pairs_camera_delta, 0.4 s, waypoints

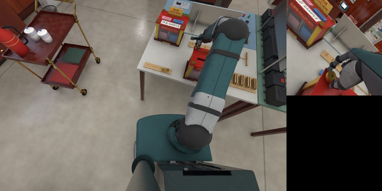R 412 -371 944, 1 41 91, 34 -86 38, 5, tips 2 32 125, 27 60 125, 6 44 70. Base. Head 0 66. Camera 1716, 0 -41 -91

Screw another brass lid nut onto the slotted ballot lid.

position x=+0 y=+0 z=+0 rotation rx=+0.0 ry=-0.1 rz=+0.0 grip=-1 thumb thumb_x=-3 thumb_y=-1 thumb_z=+0 index index_x=+3 index_y=+1 index_z=+0 middle middle_x=+0 middle_y=+0 middle_z=-1 | base forward=+0 left=+0 turn_left=+0.0
